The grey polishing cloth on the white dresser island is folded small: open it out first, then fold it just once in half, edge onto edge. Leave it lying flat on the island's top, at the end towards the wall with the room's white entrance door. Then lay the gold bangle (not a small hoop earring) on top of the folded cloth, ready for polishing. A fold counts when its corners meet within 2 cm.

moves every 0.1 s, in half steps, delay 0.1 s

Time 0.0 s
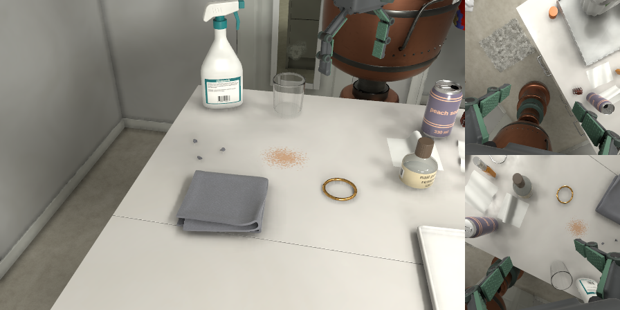C535 R564596465500600500415500447138e512504533 L691574501500600500415500447138e746520567

hold
R499498498
R494498492499504498500
R485496479497508497500e492510499
R472496461493514495500e483520499
R458496444492518494500e478532495
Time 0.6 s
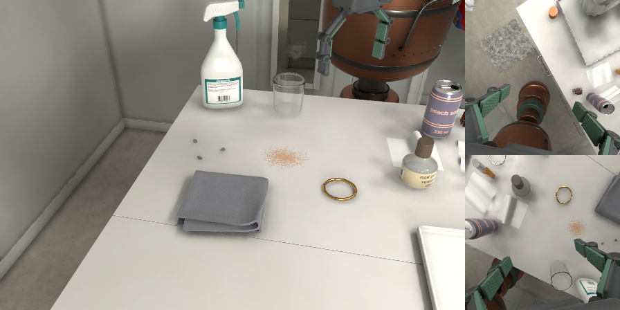C535 R562595463501600499414500450138e511505533 L691574501500600500415500447138e746520567

R444500432492524494500e474536494
R431502425492528494500e474542491
R421508420492532494500e473546486
R414514418490532495500e476548484
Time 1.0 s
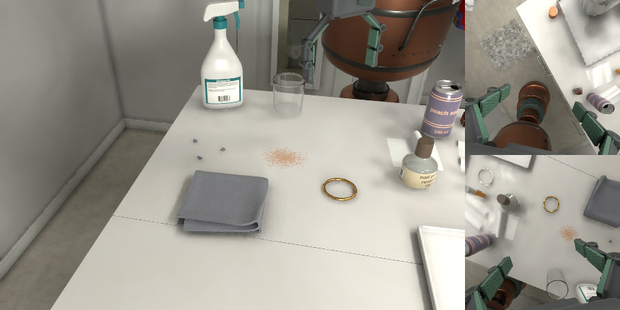C535 R553595451505600494407502463138e506512531 L691574501500600500415500447138e746520567

R410522419492532497500e479550478
R408526423494532500500e484548475
R409530430494530502500e489546472
R414532436495528504500e494540471
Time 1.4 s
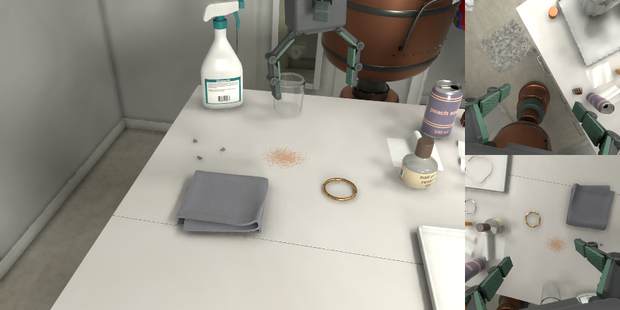C535 R535600436506599489402504483138e503521527 L691574501500600500415500447138e746520567

R422530446495526507500e498534473
R433526455498522507500e501528473 L501498502
R443520464498518507500e502522477
R457516474498512507500e503516485
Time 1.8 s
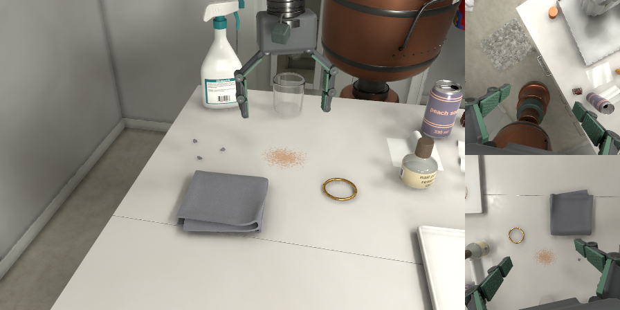C535 R522605427501599488400501497138e503526522 L691574501500600500415500447138e746520567

R472510482497508505500e502508490
Re500504497
R495500497498502501500
hold
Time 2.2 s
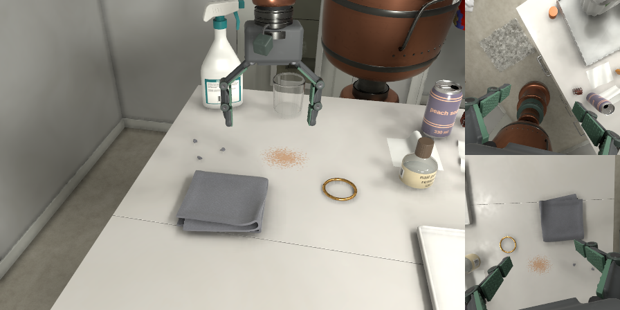C535 R519606425499599487400499500138e503528521 L691574501500600500415500447138e746520567

hold
R501500502
R501500502500500500485
R492504499500502500500
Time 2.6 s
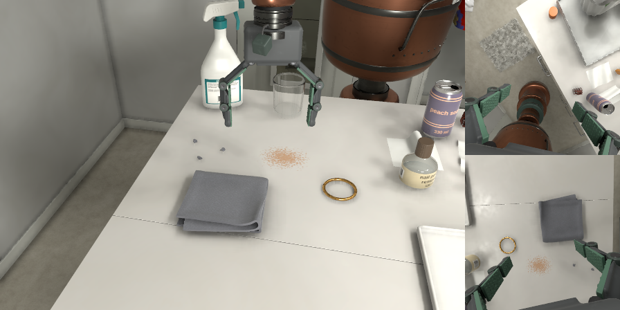C535 R519606425499599487400499501136e503528521 L691574501500600500415500447138e746520567

R478512493498504501471
R466518487497508500500
R459522483497508500470
R457524484497510500500
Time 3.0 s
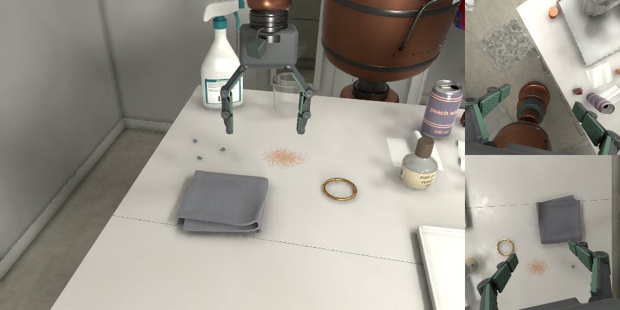C535 R514609423498599486400499504104e503528520 L691574501500600500415500447138e746520567

R459524483497510500472
R460522484497510500500
R460522484497508500475
R459522485498508501500
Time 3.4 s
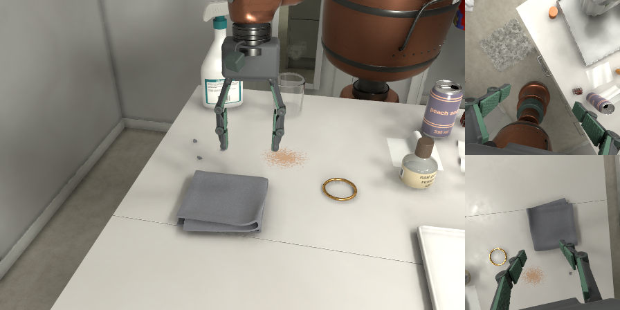C535 R508613420498599485400500509074e504529518 L691574501500600500415500447138e746520567

R459524485498508501475
R459522483497510500500
R457522484497510500476
R457522484497508500500
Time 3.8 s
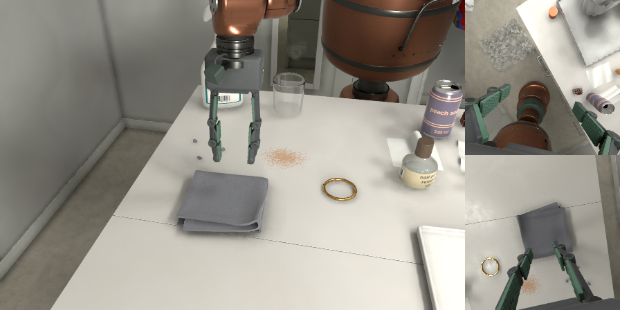C535 R499617417498599484401500515039e505531515 L691574501500600500415500447138e746520567

R460524484496508501500
R468518488
R482510494498504501500
hold
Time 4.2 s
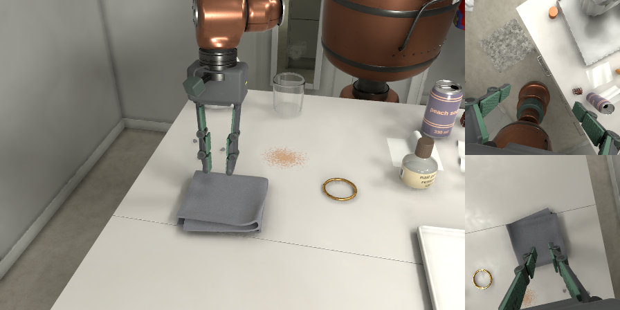C535 R494621415497598483402500518030e506533512 L691574501500600500415500447138e746520567

hold
hold
hold
hold
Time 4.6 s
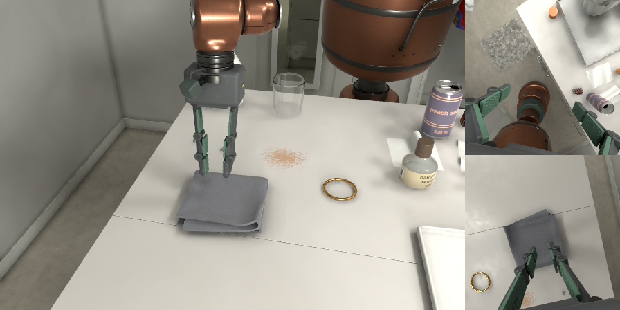C535 R493621415497599483402500519030e506533512 L691574501500600500415500447138e746520567

hold
hold
R501520502
R501540502
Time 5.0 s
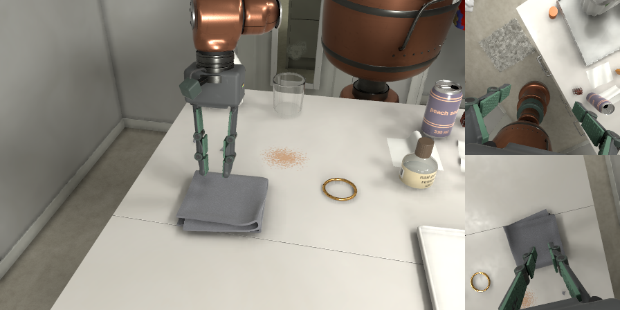C535 R493621414497598483402500519030e506533512 L691574501500600500415500447138e746520567

R501554502
R500548500
R500538500
R504528502
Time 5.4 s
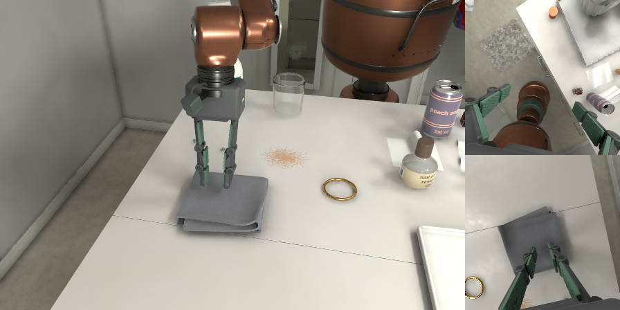C535 R494630414497599483402500519030e507536510 L691574501500600500415500447138e746520567

R515516505
R529506509
R542500512
R544498512
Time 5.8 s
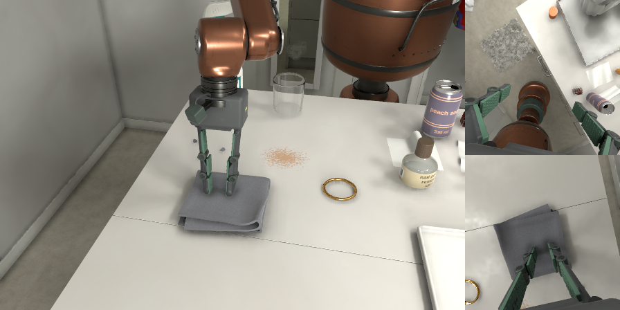C535 R496632415496598483402500519030e507535511 L691574501500600500415500447138e746520567

R546500511
R542494509
R524466503
R501438492
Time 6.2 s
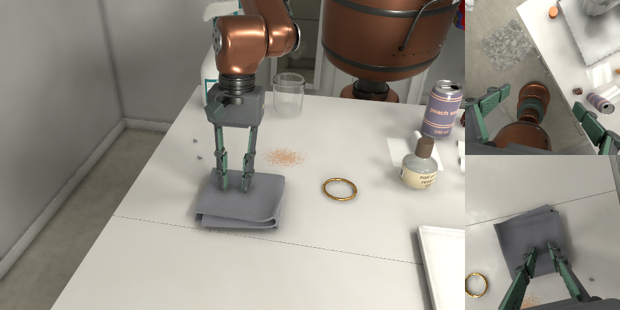C535 R504631417496598483402500519030e506534512 L691574501500600500415500447138e746520567

R466438466497500500500
R439462441
R421490423496500501500
R418500420496500501500e550546426
